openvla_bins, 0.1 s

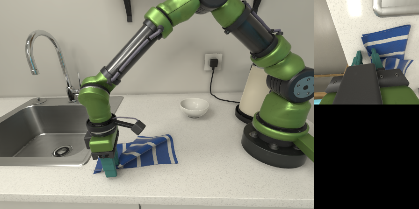R -122 170 467, 5 89 45, -7 -44 89, 30. Camera 373, -5 -90 -44

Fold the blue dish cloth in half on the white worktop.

131 113 130 126 120 123 93
